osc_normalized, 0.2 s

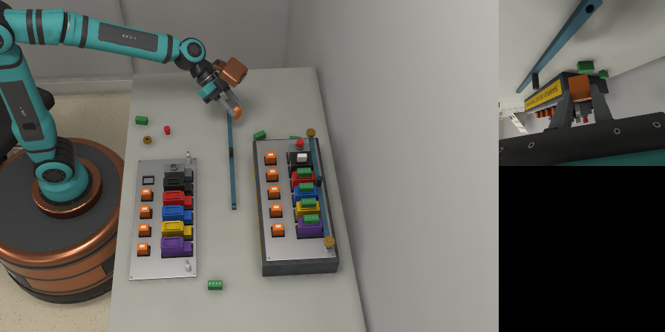R 706 -118 92, 55 -58 -61, 73 68 1, 27. Camera 549 -1245 1338, 10 58 -81, 98 -17 0

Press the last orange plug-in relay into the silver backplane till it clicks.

[-0.262, -0.150, 0.036, 0.001, 0.002, -0.195, 0.69]
